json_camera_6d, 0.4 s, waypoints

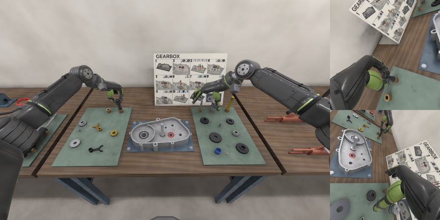R 195 -26 632, 0 73 68, -87 -34 36, 96, tips 15 -12 123, 21 106 124, 4 106 125, -13 107 122, -28 104 102. L -253 -47 711, 0 73 68, -63 53 -57, 8, tips 15 -33 124, 24 -54 125, 6 -58 125, -10 -42 56, -22 -41 51. Base. Head 0 43. Camera 536, 0 -73 -68
{"right": {"position": [0.195, -0.026, 0.632], "rotation": [-0.494, 0.595, -0.634, -0.869, -0.337, 0.362], "gripper": 0.096, "thumb": [0.015, -0.012, 0.123], "index": [0.021, 0.106, 0.124], "middle": [0.004, 0.106, 0.125], "ring": [-0.013, 0.107, 0.122], "little": [-0.028, 0.104, 0.102]}, "left": {"position": [-0.253, -0.047, 0.711], "rotation": [0.774, 0.433, -0.462, -0.633, 0.528, -0.566], "gripper": 0.008, "thumb": [0.015, -0.033, 0.124], "index": [0.024, -0.054, 0.125], "middle": [0.006, -0.058, 0.125], "ring": [-0.010, -0.042, 0.056], "little": [-0.022, -0.041, 0.051]}, "base": [0.000, 0.000, 0.000], "head": [-0.001, 0.751]}

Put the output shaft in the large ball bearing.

{"right": {"position": [0.195, -0.026, 0.632], "rotation": [-0.494, 0.595, -0.634, -0.869, -0.337, 0.362], "gripper": 0.096, "thumb": [0.015, -0.012, 0.123], "index": [0.021, 0.106, 0.124], "middle": [0.004, 0.106, 0.125], "ring": [-0.013, 0.107, 0.122], "little": [-0.028, 0.104, 0.102]}, "left": {"position": [-0.253, -0.064, 0.696], "rotation": [0.775, 0.432, -0.462, -0.632, 0.528, -0.567], "gripper": 0.000, "thumb": [0.016, -0.044, 0.121], "index": [0.022, -0.049, 0.124], "middle": [0.006, -0.052, 0.122], "ring": [-0.010, -0.043, 0.055], "little": [-0.022, -0.042, 0.051]}, "base": [0.000, 0.000, 0.000], "head": [0.001, 0.751]}
